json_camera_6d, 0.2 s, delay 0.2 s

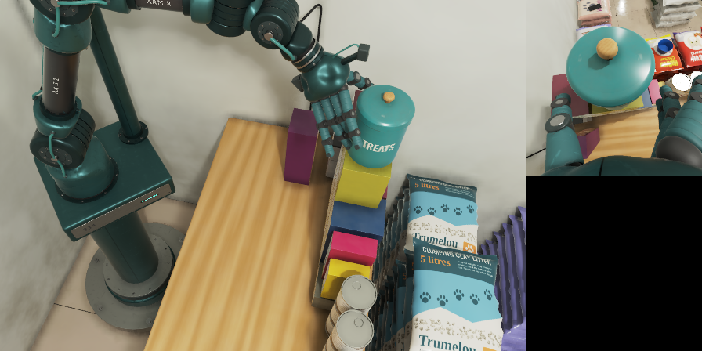R 190 -126 876, 68 58 45, -34 80 -50, 126, tips 0 -77 144, 35 102 129, 12 74 147, -12 74 147, -35 101 131. Camera 1157, 1 -56 -83
{"arm": {"position": [0.190, -0.126, 0.876], "rotation": [0.644, -0.186, -0.742, -0.344, 0.796, -0.498], "gripper": 0.126, "thumb": [0.000, -0.077, 0.144], "index": [0.035, 0.102, 0.129], "middle": [0.012, 0.074, 0.147], "ring": [-0.012, 0.074, 0.147], "little": [-0.035, 0.101, 0.131]}}

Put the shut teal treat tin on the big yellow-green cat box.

{"arm": {"position": [0.141, -0.168, 0.843], "rotation": [0.645, -0.185, -0.741, -0.345, 0.795, -0.498], "gripper": 0.126, "thumb": [0.000, -0.076, 0.144], "index": [0.035, 0.102, 0.130], "middle": [0.012, 0.074, 0.147], "ring": [-0.012, 0.073, 0.147], "little": [-0.035, 0.103, 0.129]}}
